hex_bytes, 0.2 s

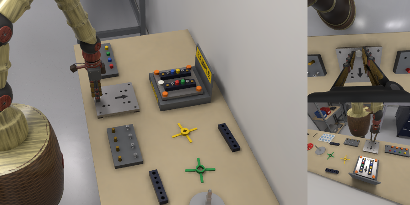R -244 1245 1334, 0 100 0, -23 0 97, 24. Base. Camera 1298, 0 69 72, 100 0 0

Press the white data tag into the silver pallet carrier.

7FF803864800800800FFA800800800
